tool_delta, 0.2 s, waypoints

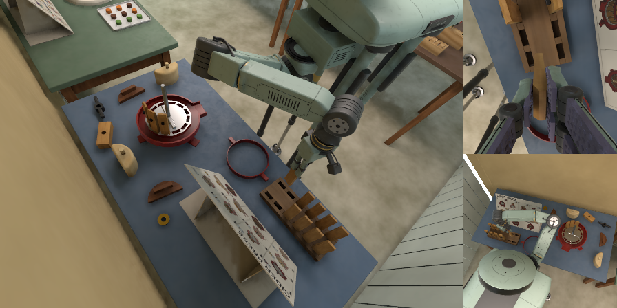R 281 606 315, 0 100 -1, -92 -1 -40, 11. Base. Camera 840, 10 86 50, 99 -12 0

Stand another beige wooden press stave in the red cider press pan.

R458546484500499543489 B500500500
